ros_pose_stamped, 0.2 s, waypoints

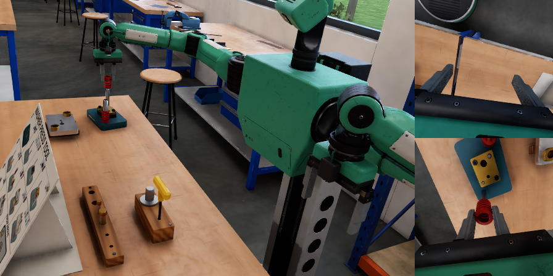R 384 -773 1053, 0 0 -100, 99 -11 0, 30. L 332 416 1172, 0 0 -100, 0 100 0, 110. Base. Camera 893 802 1592, -50 -75 -43, -85 51 11
right_pose: {position: {x: 0.3837, y: -0.7735, z: 1.0528}, orientation: {x: -0.745, y: -0.667, z: 0.002, w: 0.000}}
right_gripper: {position: 0.0301}
left_pose: {position: {x: 0.3325, y: 0.4164, z: 1.1724}, orientation: {x: 0.000, y: -1.000, z: -0.001, w: 0.001}}
left_gripper: {position: 0.1100}
base: {forward: 0.0000, left: 0.0000, turn_left: 0.000}

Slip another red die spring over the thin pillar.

right_pose: {position: {x: 0.3855, y: -0.7745, z: 1.0448}, orientation: {x: -0.745, y: -0.667, z: 0.002, w: 0.000}}
right_gripper: {position: 0.0003}
left_pose: {position: {x: 0.3322, y: 0.4172, z: 1.1722}, orientation: {x: 0.000, y: -1.000, z: 0.000, w: 0.000}}
base: {forward: -0.0002, left: 0.0005, turn_left: 0.000}
